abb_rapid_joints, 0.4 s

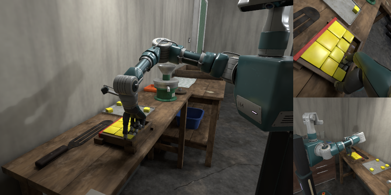R joints 106 30 -117 98 -78 87 0, 512 -100 52, 15 29 -94, -44 -84 -33, 39, tips 15 19 125, 24 74 126, 6 73 125, -10 40 66, -21 39 59. Torso joints 603. Base. Camera 479 551 418, -6 -95 -30, -100 6 0
MoveAbsJ [106.3,29.9,-117.4,97.7,-77.7,87.4,-0.3], vmax, fine, tool0;
g_MoveTo 39.1;
Set_thumb [15.1,19.3,124.8];
Set_index [23.6,73.6,125.7];
Set_middle [6.5,73.3,125.3];
Set_ring [-9.5,40.1,65.5];
Set_little [-21.0,39.1,59.4];
Set_torso [603.0];
Set_base [0.0,0.0,0.0];

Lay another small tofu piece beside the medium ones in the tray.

MoveAbsJ [106.7,30.4,-117.3,98.2,-77.6,87.7,-0.3], vmax, fine, tool0;
g_MoveTo 45.5;
Set_thumb [15.1,16.3,124.8];
Set_index [23.6,76.6,125.7];
Set_middle [6.5,77.3,125.3];
Set_ring [-9.5,40.1,66.5];
Set_little [-21.0,39.3,59.8];
